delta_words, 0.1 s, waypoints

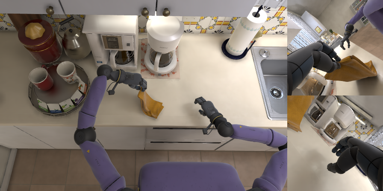R 309 1061 429, -18 87 46, -32 -50 81, 36, tips 16 14 105, 26 66 106, 7 66 106. L 3 939 475, 43 90 0, -90 43 1, 0, tips 16 -30 106, 26 -44 107, 7 -44 107. Camera 1114, 1 91 42, 100 -1 0

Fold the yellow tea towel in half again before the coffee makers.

R right 1 open 1t500500500i500500500m500500500 L left 3 down 1 away 2 tipaway 0t505466482i500521486m500513493
